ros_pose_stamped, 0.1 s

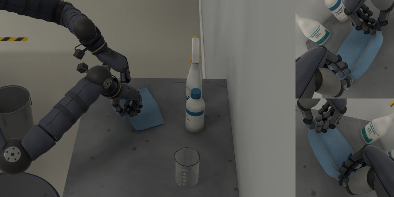R 572 -61 68, -5 -1 -100, 67 74 -4, 3, tips 16 40 123, 21 59 125, 4 59 125, -12 56 122, -27 58 109. L 533 67 68, -5 -1 -100, -98 21 4, 3, tips 16 -41 122, 21 -58 124, 4 -59 124, -12 -56 122, -28 -58 109. Camera 740 -1220 1108, -6 76 -65, 100 5 -3
right_pose: {position: {x: 0.5722, y: -0.0612, z: 0.0680}, orientation: {x: -0.359, y: -0.933, z: 0.015, w: 0.021}}
right_gripper: {position: 0.0033}
right_thumb: {thumb_x: 0.0159, thumb_y: 0.0405, thumb_z: 0.1225}
right_index: {index_x: 0.0207, index_y: 0.0585, index_z: 0.1248}
right_middle: {middle_x: 0.0043, middle_y: 0.0591, middle_z: 0.1246}
right_ring: {ring_x: -0.0123, ring_y: 0.0558, ring_z: 0.1218}
right_little: {little_x: -0.0273, little_y: 0.0577, little_z: 0.1093}
left_pose: {position: {x: 0.5329, y: 0.0671, z: 0.0684}, orientation: {x: 0.629, y: -0.777, z: -0.009, w: 0.022}}
left_gripper: {position: 0.0029}
left_thumb: {thumb_x: 0.0161, thumb_y: -0.0407, thumb_z: 0.1218}
left_index: {index_x: 0.0213, index_y: -0.0580, index_z: 0.1243}
left_middle: {middle_x: 0.0044, middle_y: -0.0591, middle_z: 0.1241}
left_ring: {ring_x: -0.0123, ring_y: -0.0559, ring_z: 0.1217}
left_little: {little_x: -0.0277, little_y: -0.0578, little_z: 0.1091}

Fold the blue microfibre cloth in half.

right_pose: {position: {x: 0.5958, y: -0.0552, z: 0.0729}, orientation: {x: -0.359, y: -0.932, z: 0.032, w: 0.040}}
right_gripper: {position: 0.0005}
right_thumb: {thumb_x: 0.0159, thumb_y: 0.0448, thumb_z: 0.1204}
right_index: {index_x: 0.0205, index_y: 0.0550, index_z: 0.1240}
right_middle: {middle_x: 0.0044, middle_y: 0.0561, middle_z: 0.1236}
right_ring: {ring_x: -0.0124, ring_y: 0.0543, ring_z: 0.1217}
right_little: {little_x: -0.0273, little_y: 0.0557, little_z: 0.1093}
left_pose: {position: {x: 0.5596, y: 0.0736, z: 0.0733}, orientation: {x: 0.628, y: -0.777, z: -0.017, w: 0.047}}
left_gripper: {position: 0.0004}
left_thumb: {thumb_x: 0.0159, thumb_y: -0.0433, thumb_z: 0.1208}
left_index: {index_x: 0.0211, index_y: -0.0552, index_z: 0.1234}
left_middle: {middle_x: 0.0044, middle_y: -0.0586, middle_z: 0.1235}
left_ring: {ring_x: -0.0123, ring_y: -0.0555, ring_z: 0.1216}
left_little: {little_x: -0.0277, little_y: -0.0586, little_z: 0.1091}
